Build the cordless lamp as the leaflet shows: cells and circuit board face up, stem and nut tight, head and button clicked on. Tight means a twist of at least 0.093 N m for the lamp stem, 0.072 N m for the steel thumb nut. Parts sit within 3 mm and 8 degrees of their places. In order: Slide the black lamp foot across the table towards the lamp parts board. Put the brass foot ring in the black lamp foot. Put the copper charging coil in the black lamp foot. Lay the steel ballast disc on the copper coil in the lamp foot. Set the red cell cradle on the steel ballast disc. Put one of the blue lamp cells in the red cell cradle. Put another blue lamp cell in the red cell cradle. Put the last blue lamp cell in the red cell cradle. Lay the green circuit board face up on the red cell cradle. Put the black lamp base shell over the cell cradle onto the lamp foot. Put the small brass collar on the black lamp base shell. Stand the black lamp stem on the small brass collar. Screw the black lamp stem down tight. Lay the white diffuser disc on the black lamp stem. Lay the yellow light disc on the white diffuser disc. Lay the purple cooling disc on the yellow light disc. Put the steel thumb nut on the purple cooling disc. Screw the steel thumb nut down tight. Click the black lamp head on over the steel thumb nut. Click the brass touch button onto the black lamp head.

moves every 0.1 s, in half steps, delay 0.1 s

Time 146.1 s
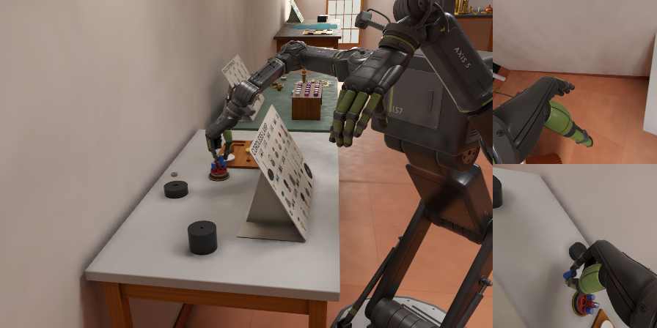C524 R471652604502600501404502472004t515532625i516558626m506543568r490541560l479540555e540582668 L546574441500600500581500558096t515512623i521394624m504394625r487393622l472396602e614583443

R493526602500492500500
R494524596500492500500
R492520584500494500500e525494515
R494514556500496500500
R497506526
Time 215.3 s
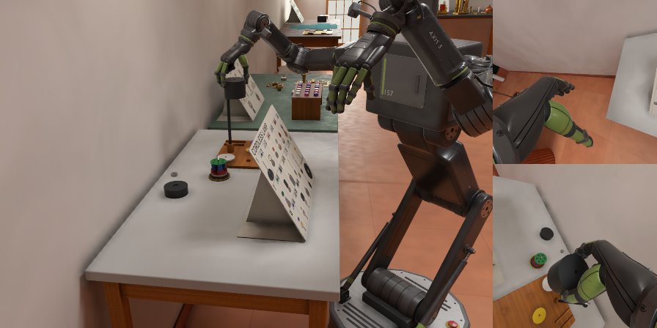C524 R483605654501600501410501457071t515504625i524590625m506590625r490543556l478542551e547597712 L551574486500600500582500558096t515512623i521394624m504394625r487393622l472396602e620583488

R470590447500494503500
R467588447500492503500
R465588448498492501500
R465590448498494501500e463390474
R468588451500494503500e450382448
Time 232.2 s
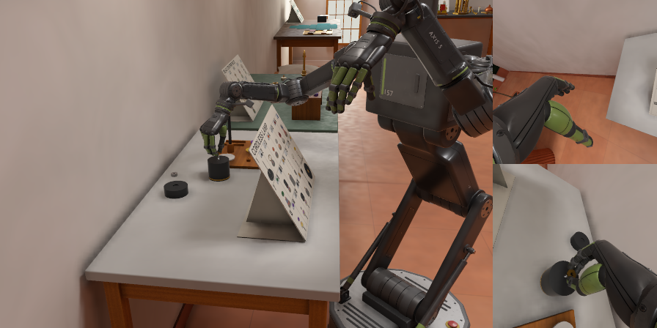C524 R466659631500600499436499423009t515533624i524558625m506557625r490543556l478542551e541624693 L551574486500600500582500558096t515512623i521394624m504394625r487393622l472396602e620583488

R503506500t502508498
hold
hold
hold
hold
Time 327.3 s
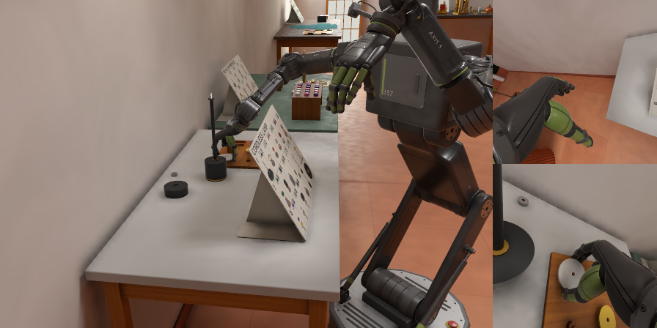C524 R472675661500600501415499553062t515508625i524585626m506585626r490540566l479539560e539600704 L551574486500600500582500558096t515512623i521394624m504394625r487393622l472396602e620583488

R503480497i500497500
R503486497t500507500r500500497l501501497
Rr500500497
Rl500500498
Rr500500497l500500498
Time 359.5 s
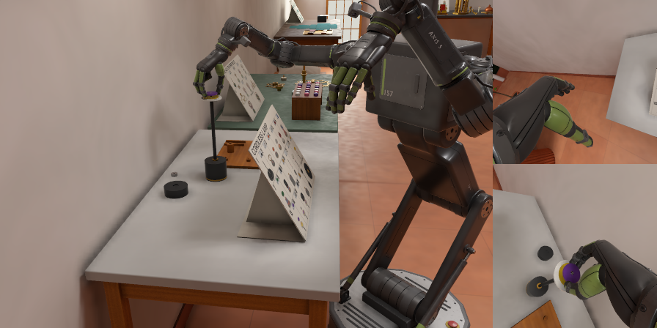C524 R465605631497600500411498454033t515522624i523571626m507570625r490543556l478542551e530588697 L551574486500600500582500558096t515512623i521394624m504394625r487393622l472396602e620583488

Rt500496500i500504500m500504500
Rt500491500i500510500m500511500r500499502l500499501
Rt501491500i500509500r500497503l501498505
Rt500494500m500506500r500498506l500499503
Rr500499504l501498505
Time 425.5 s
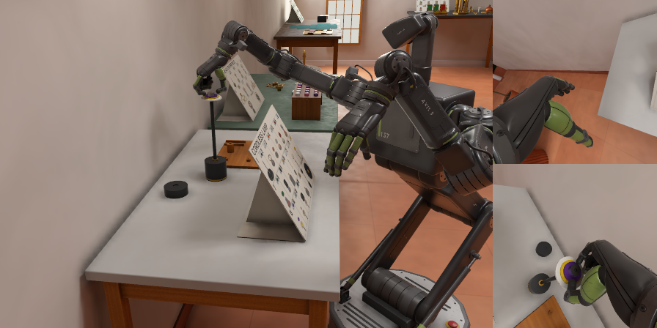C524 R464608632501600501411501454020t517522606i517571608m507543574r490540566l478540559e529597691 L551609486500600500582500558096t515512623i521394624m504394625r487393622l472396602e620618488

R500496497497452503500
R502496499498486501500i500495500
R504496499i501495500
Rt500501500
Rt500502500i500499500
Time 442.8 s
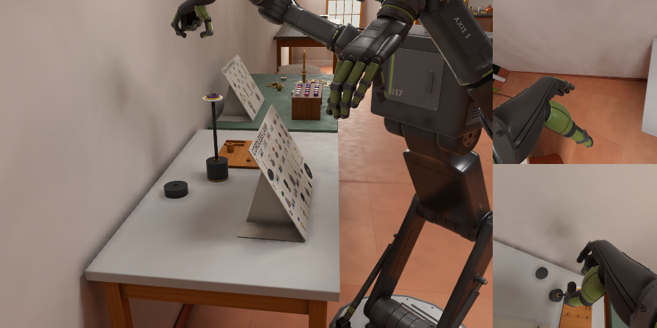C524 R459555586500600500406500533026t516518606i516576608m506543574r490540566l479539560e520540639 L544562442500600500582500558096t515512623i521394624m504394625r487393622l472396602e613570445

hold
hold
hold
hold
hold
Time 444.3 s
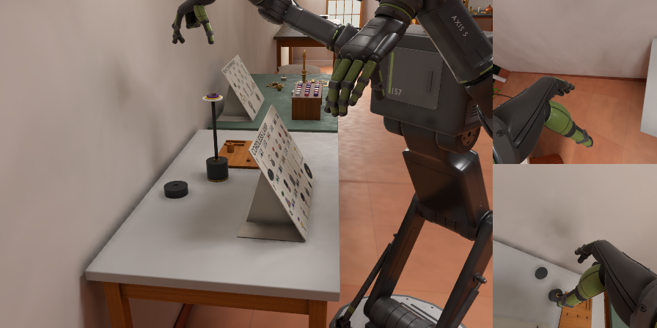C524 R459555588500600500406500533094t517490624i521603625m506594626r490540566l479539560e520540638 L544562444500600500582500558096t515512623i521394624m504394625r487393622l472396602e613571445

hold
R494524502500502500500
R487552506500506500500m500501500
R479580512500508500500
R475594513500510500500
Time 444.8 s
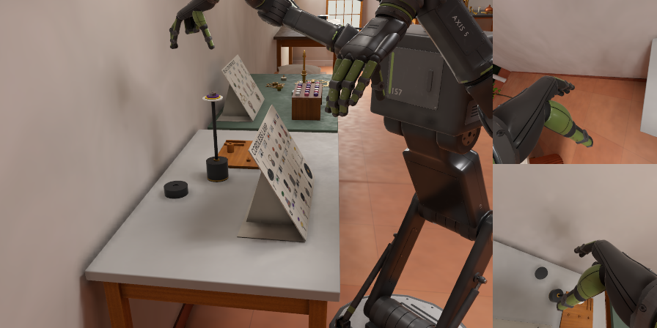C524 R457561588500600500406500535096t515488623i524606624m507606626r490540566l479539560e519542639 L544562443500600500582500558096t515512623i521394624m504394625r487393622l472396602e613571445

R473602514500510500500e493534511
R471600516501510502500
R473600514498510501500
R474602516498510501500
R473602517500512500500
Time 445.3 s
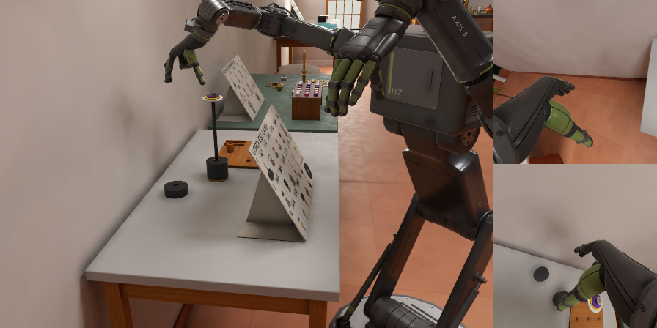C524 R449588592500600500410500544096t515488623i524606624m507606626r490540566l479539560e517552642 L544562444500600500582500558096t515512623i521394624m504394625r487393622l472396602e613571445

R473600517501512502500e490526490
R475598513500510503500e489522486
R476598509498510501500
R479598509500510500500
R480600511501508502500
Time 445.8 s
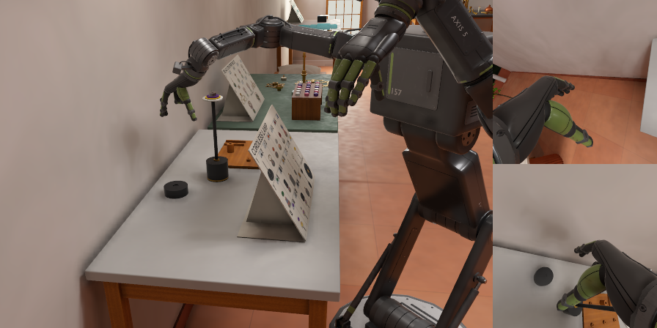C524 R441616596500600500415500552096t515488623i524606624m507606626r490540566l479539560e515560640 L544562444500600500582500558096t515512623i521394624m504394625r487393622l472396602e613571445

R482602510
R486604509498502501500e486536473
R489602509e486536470
R492602509e489538468
R494604508e488548463
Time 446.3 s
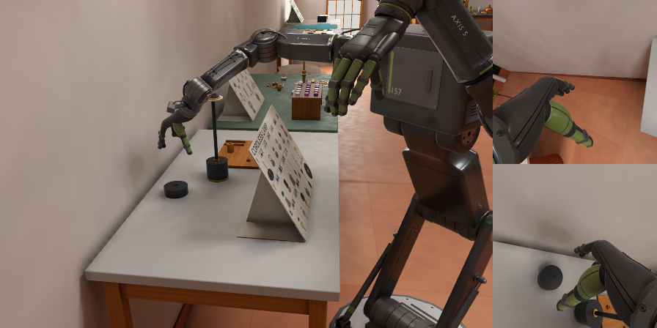C524 R436644599500600500417500556096t515488623i524606624m507606626r490540566l479539560e511569634 L544562444500600500582500558096t515512623i521394624m504394625r487393622l472396602e613570445

R494600508e490548459
R496580508
R497548505
R501524502
hold
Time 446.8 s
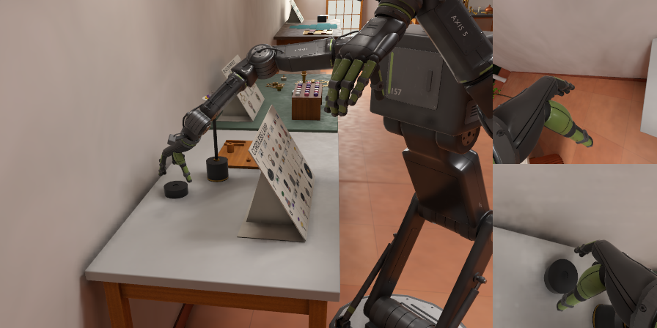C524 R433668601500600500417500556096t515488623i524606624m507606626r490540566l479539560e509580626 L544562444500600500582500558096t515512623i521394624m504394625r487393622l472396602e613570445

hold
hold
R499518498
R496538495
R497540497
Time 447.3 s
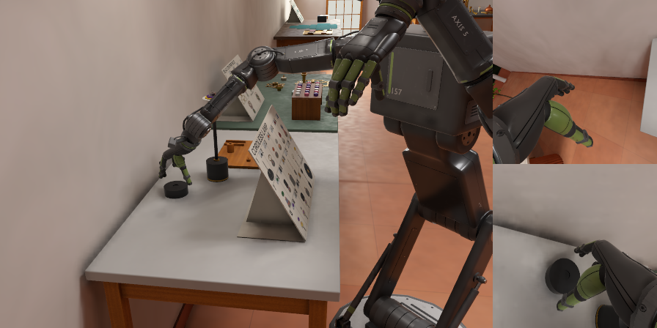C524 R433670601500600500417500556096t515488623i524606624m507606626r490540566l479539560e509582624 L544562444500600500582500558096t515512623i521394624m504394625r487393622l472396602e613571445

R499528498
R503514500
hold
hold
Rt500505501i500495501m500494500
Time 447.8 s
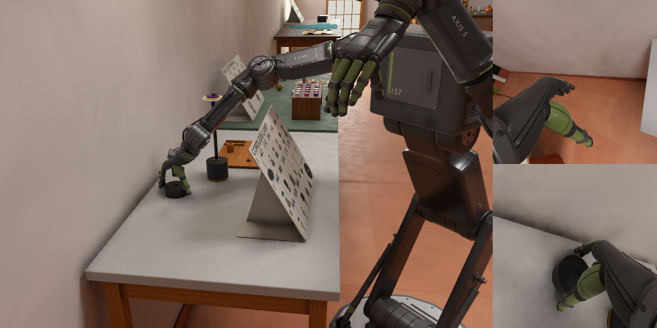C524 R432678600500600500417500556096t515488623i524606624m507606626r490540566l479539560e509587620 L544562444500600500582500558096t515512623i521394624m504394625r487393622l472396602e613571445

Rt500511501i500488501m500488500
Rt500509501i500487501m500489500
Rt500506500i500495500m500496500
R503496500t500504500i500497500m500496500
Rt500505501m500498500l500500499
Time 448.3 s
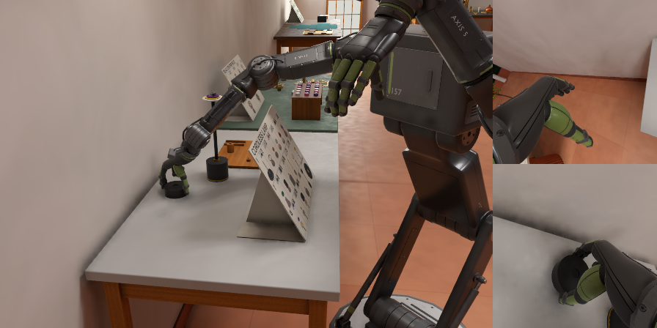C524 R432678600500600500417500556081t515498624i524593626m506595626r490540566l479539560e509587620 L544562444500600500582500558096t515512623i521394624m504394625r487393622l472396602e613571445

Rt500509501i499495500m500495500r500501498l500500498
Rt500514501i499494501m500494500r500500497l500500497
Rr500500497
Rt500514500i500492500m500493499r500500497l501500497
R503496500r500500497
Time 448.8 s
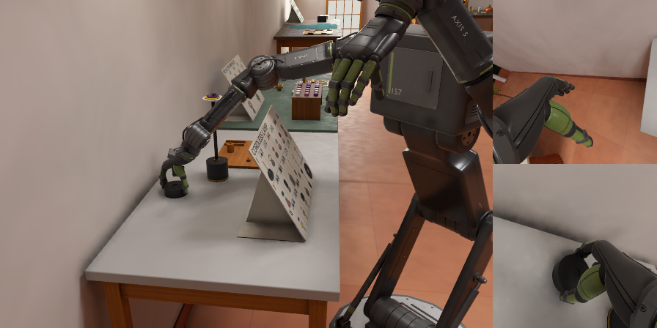C524 R432678600500600500417500556075t515503625i523592626m506592626r490540563l479539557e509587620 L544562444500600500582500558096t515512623i521394624m504394625r487393622l472396602e613571445

R503490500r500500497l501501498
R503484500r500500497l500500498
R502478499t501514500i499494501l500500498
R503478497r500501497l500500498
R503484497
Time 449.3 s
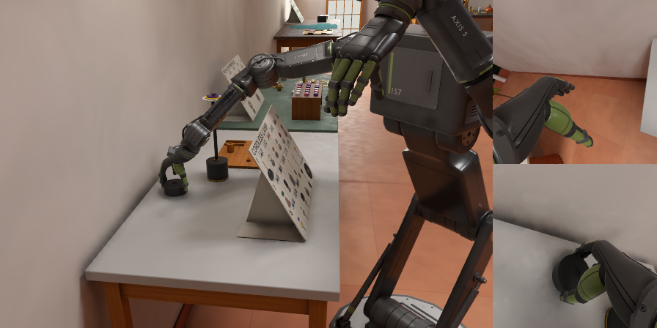C524 R432676600500600500417500556074t515503625i524591625m506592625r490540559l479540554e509586621 L544562444500600500582500558096t515512623i521394624m504394625r487393622l472396602e613571445

hold
Rt501513500i500492500r499501499l500501499
hold
R504490499
R504464499i499493500r500502499l500501499
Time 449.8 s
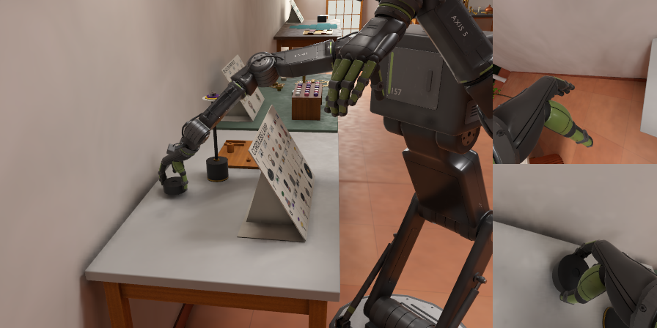C524 R432674600500600500417500556074t515503625i524591626m506592625r490541557l479541552e509585622 L544562444500600500582500558096t515512623i521394624m504394625r487393622l472396602e613571445

R502434499500498500500
R503406500500496500500e504446533
R506390501500494500500e504442536
R503384497498494501500e506446536
R502384496
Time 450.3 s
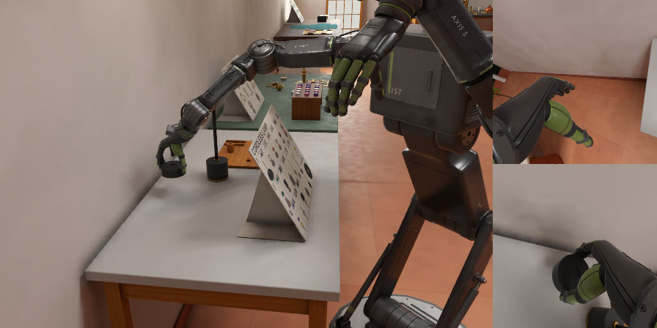C524 R432656600500600500416500554074t515503625i524591625m506592625r490543556l478542551e510575629 L544562444500600500582500558096t515512623i521394624m504394625r487393622l472396602e613571445

R503382497500496500500
R508384501500494500500
R514388507500494500500
R517392512500494500500e516468529
R520406515500486500500e518474532
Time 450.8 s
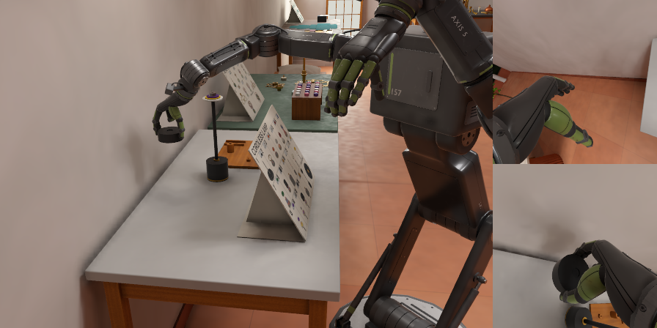C524 R433626600499600499413499550074t515503625i524591625m506592625r490543556l478542551e514564639 L544562444500600500582500558096t515512623i521394624m504394625r487393622l472396602e613571445

R521422516499476498500e523482538
R522436518499468498500
R520438518500464500500
R522442521500462500500
R526446523500462500500
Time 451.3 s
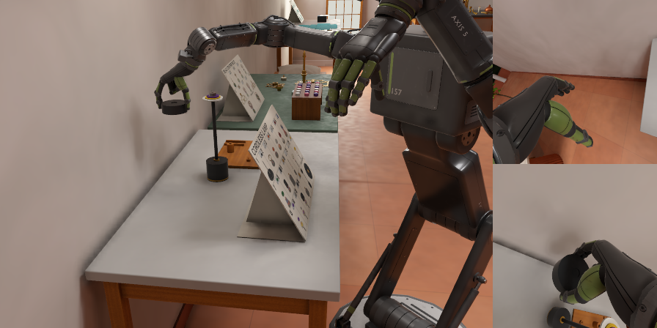C524 R438606605499600498404500529074t515503625i524591625m506592625r490543556l478542551e520560650 L544562444500600500582500558096t515512623i521394624m504394625r487393622l472396602e613571445

R529446523500462500500
R530448524500464500500
R526456523500468500500
R520466518500476500500
R512480508500486500500
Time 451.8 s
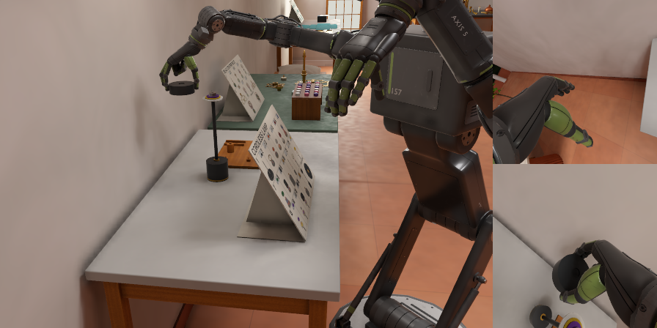C524 R445592612500600498400500493074t515503625i524591625m506592625r490543556l478542551e528563660 L544562444500600500582500558096t515512623i521394624m504394625r487393622l472396602e613571445

hold
R504496499
hold
hold
R503496497
R502496493 B500500498
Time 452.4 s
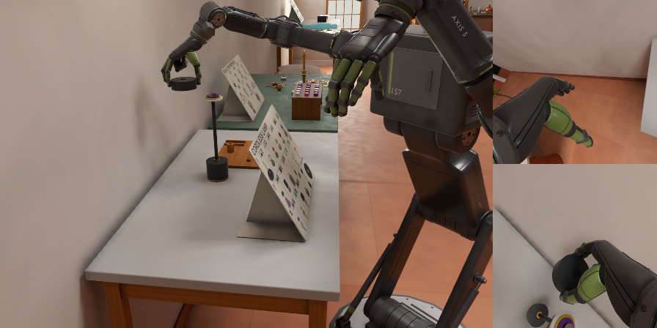C524 R446591612500600498401500489074t515503625i524591625m506592625r490543556l478542551e529563661 L544562444500600500582500558096t515512623i521394624m504394625r487393622l472396602e613571445

R501496489500498500500 B500500496
R501498486 B500500495
R500496482500498500500 B501499494
R500496479500496500500 B501499492
R498496476500496500500 B500499491
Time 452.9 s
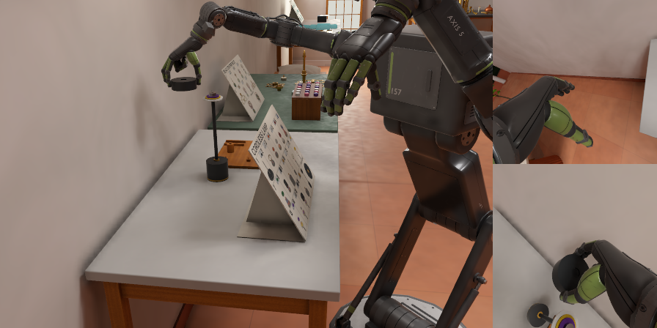C524 R446591612500600498401500489074t515503625i524591625m506592625r490543556l478542551e528563661 L542562445500600500582500557096t515512623i521394624m504394625r487393622l472396602e611571445

R498498473500496500500 B500499489
R500494466500494503500 B501499488
R498496464500494503500 B501499487
R496496460500494500500e483484478 B500498486
R496496457500494500500e484478477 B500498485
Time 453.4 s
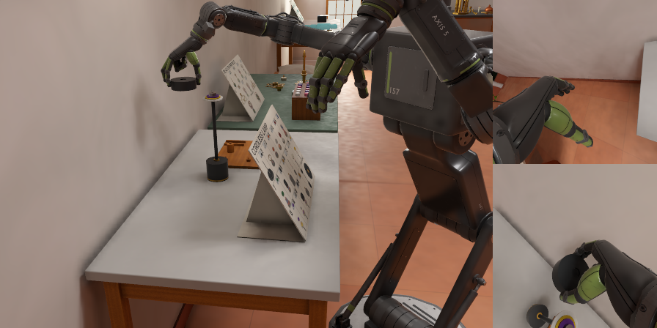C524 R445591612500600498401499489074t515503625i524591625m506592625r490543556l478542551e529561661 L537562449500600500585500553096t515512623i521394624m504394625r487393622l472396602e605571446

R497494456500494500500e482484475 B501498483
R497496453500494500500e479488473 B501499482
R496498448500492500500 B501499481
R495496445499492501500 B501498481
R496496443499492501500 B501498480
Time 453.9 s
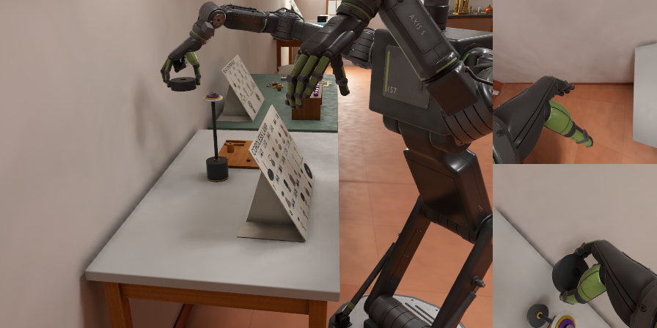C524 R445591611500600498401500489074t515503625i524591625m506592625r490543556l478542551e529557662 L528562455500600500588500548096t515512623i521394624m504394625r487393622l472396602e597570448

R495496444500490500500 B501498479
R494496441500490500500 B501498477
R494496437500490500500 B501497477
R493496437500492500500 B501497477
R495496437500490503500 B501498476
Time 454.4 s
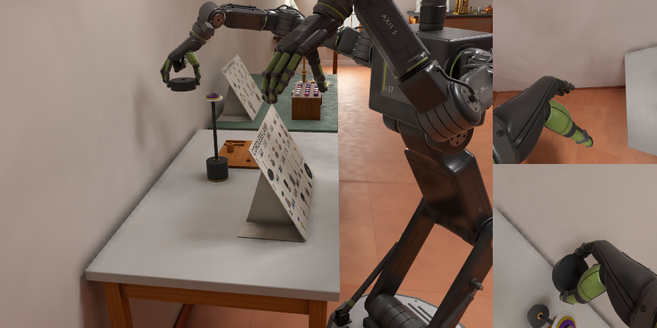C524 R445591611500600498401500488074t515503625i524591625m506592625r490543556l478542551e530554662 L519562464500600500592500540096t515512623i521394624m504394625r487393622l472396602e586571452

R495496435500490503500e477484459 B501498475
R495496431500490500500 B501498475
R493494431500490500500 B501497476
R494496432500490500500 B501497475
R494496433499490502500 B501498475
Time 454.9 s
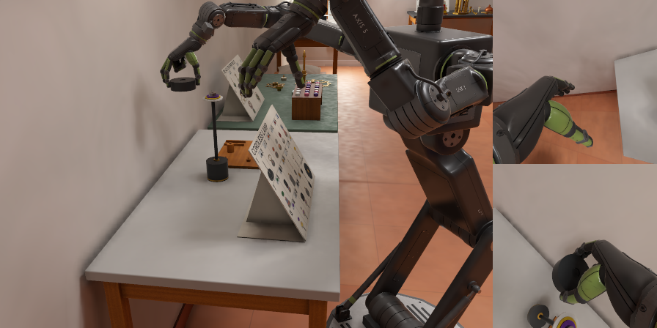C524 R445591611500600498401500488074t515503625i524591625m506592625r490543556l478542551e530551660 L509562475500600500595500532096t515512623i521394624m504394625r487393622l472396602e575571457

R493498434499490502500 B501498475
R494496430500490500500 B501497475
R494494431500490500500 B501497475
R496498435500490500500e475492451 B501498475
R495498434499490502500 B501498476
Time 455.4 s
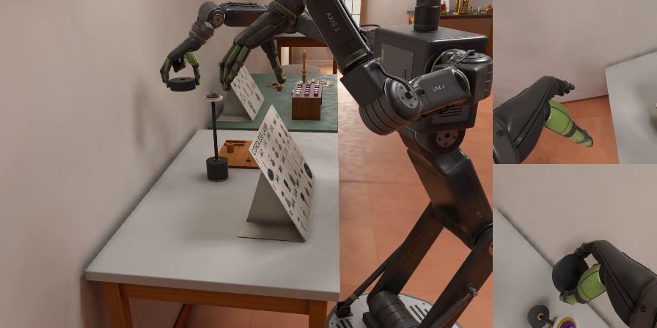C524 R445591610500600498401500488074t515503625i524591625m506592625r490543556l478542551e531551659 L499562487500600500597500523096t515512623i521394624m504394625r487393622l472396602e564571463

R494494434499490502500 B501498476
R494496436500490500500 B501498477
R495496440500490500500 B501498477
R496498441500490500500 B501498478
R496498444499492502500 B501498479
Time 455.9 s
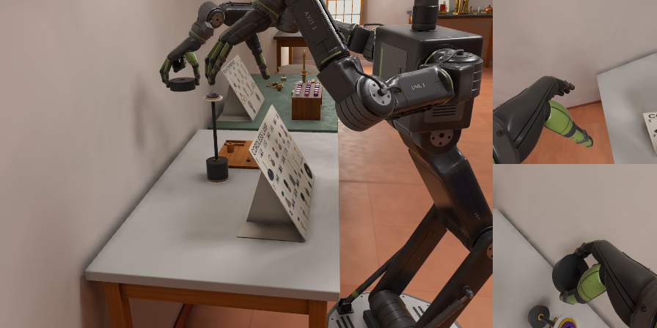C524 R445591610500600498401500488074t515503625i524591625m506592625r490543556l478542551e533550657 L492562499500600500599500514096t515512623i521394624m504394625r487393622l472396602e554571469

R495496444499492502500 B501498480
R495496447500492500500e484498455 B501498480
R496498449500492500500e485496456 B501498481
R496496452501494503500 B501498482
R499496455500494500500 B501498483
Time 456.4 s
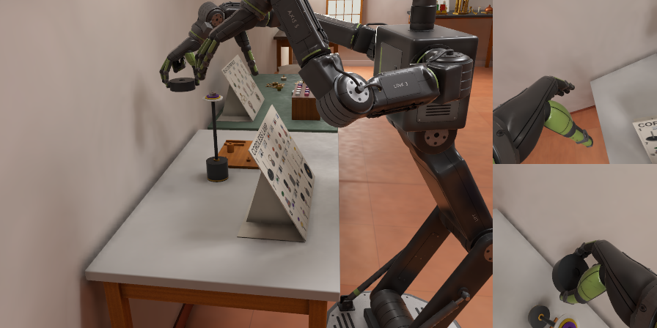C524 R445591609500600498401500488074t515503625i524591625m506592625r490543556l478542551e535549653 L485562511500600500600500506096t515512623i521394624m504394625r487393622l472396602e544571477

R499498460500494500500 B500498484
R497498463500494500500 B500499485
R498496466499494502500 B501499487
R499496466499494502500 B501499488
R498498470500496500500 B500499490
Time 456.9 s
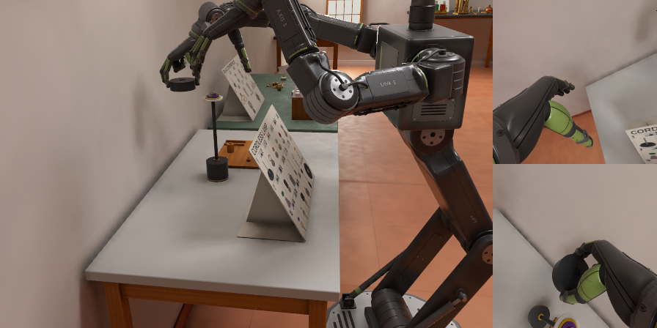C524 R445591610500600498401500488074t515503625i524591625m506592625r490543556l478542551e536550652 L482562518500600500600500501096t515512623i521394624m504394625r487393622l472396602e539571481

R500498477500498500500 B500499491
R501496480500496500500 B500499492
R502496484 B500499493
R501498488500498500500 B500499495
R502496490 B501500496
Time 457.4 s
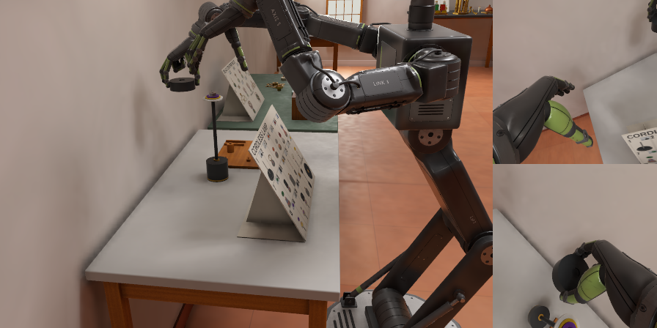C524 R445591609500600498401500488074t515503625i524591625m506592625r490543556l478542551e536551650 L480562523500600500600500497096t515512623i521394624m504394625r487393622l472396602e536571484

Rt500513500m500494500
hold
R504498499
hold
hold
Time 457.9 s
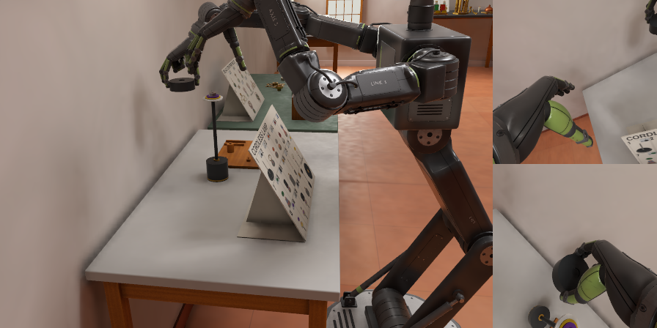C524 R445591609500600498401500488074t515503625i524591625m506592625r490543556l478542551e536551649 L479562524500600500600500497096t515512623i521394624m504394625r487393622l472396602e535571484

hold
hold
hold
hold
E510500
E533501
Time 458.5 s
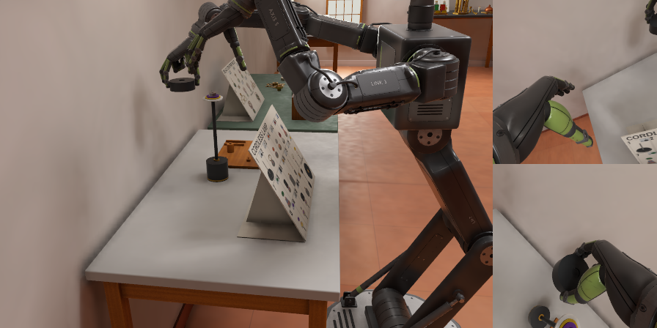C524 R445591609500600498401500488074t515503625i524591625m506592625r490543556l478542551e536551649 L479562524500600500600500497096t515512623i521394624m504394625r487393622l472396602e535571484

E566503
E599504
E623505
E632505
E625505
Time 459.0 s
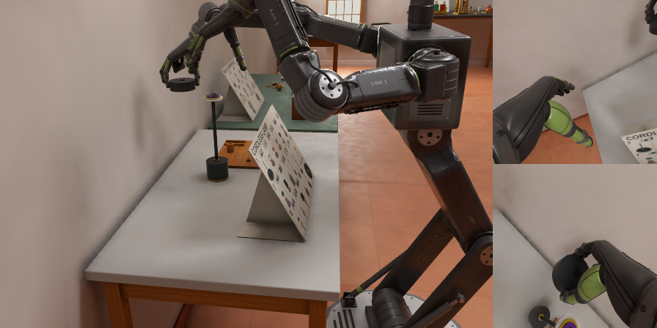C524 R445591609500600498401500488074t515503625i524591625m506592625r490543556l478542551e536551649 L480562524500600500600500497096t515512623i521394624m504394625r487393622l472396602e535571484

E602504
E567502
hold
hold
hold
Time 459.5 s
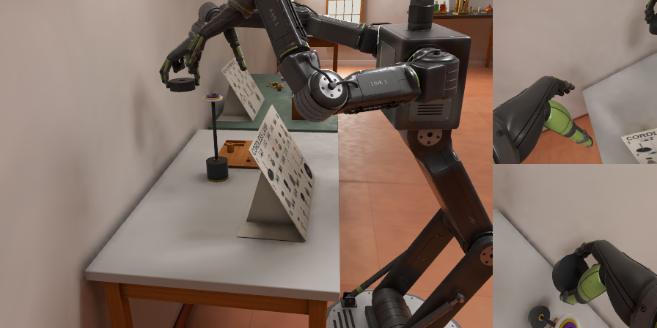C524 R445591609500600498401500488074t515503625i524591625m506592625r490543556l478542551e536551649 L480562524500600500600500497096t515512623i521394624m504394625r487393622l472396602e535571484

hold
hold
hold
R516498510500488500500
R528498522501474502500
R534498532501466502500
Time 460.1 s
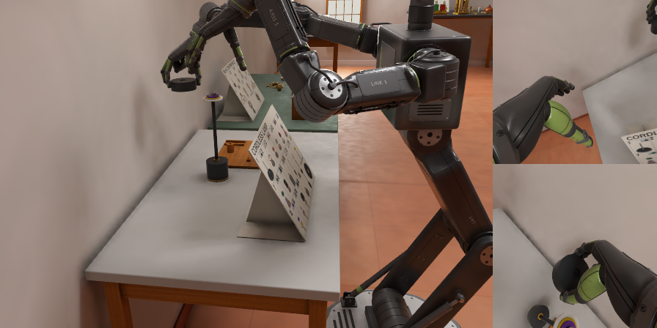C524 R446591610500600499402500482074t515503625i524591625m506592625r490543556l478542551e537551651 L479562524500600500600500497096t515512623i521394624m504394625r487393622l472396602e535571484

R535498534500464500500
R536500532500464500500
R535502530500462500500
R535502530500462500500
R535502530500462500500
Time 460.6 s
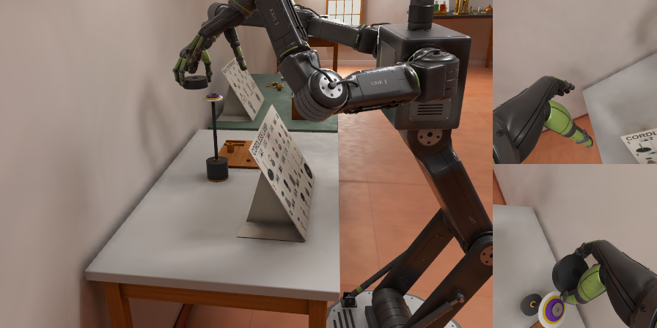C524 R456592620500600499415499447074t515503625i524591625m506592625r490543556l478542551e543556667 L480562524500600500600500497096t515512623i521394624m504394625r487393622l472396602e535571484

R536502529502462499500
R536500529503464501500e511512522
R537500531501464502500e511508522
R536502529500464500500
R528512520500472500500
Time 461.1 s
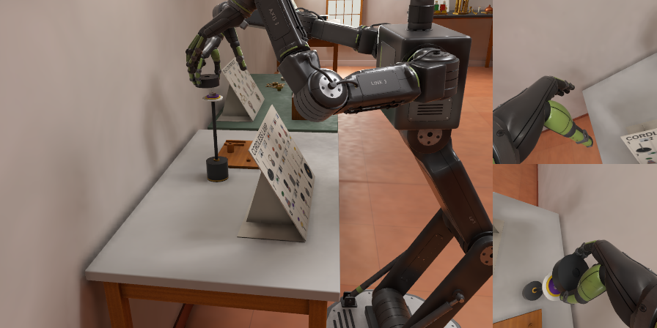C524 R464593627499600500435499424074t515503625i524591625m506592625r490543556l478542551e546559674 L480562524500600500600500497096t515512623i521394624m504394625r487393622l472396602e535571484

R517520512502484499500
R509514505501492497500
hold
hold
hold
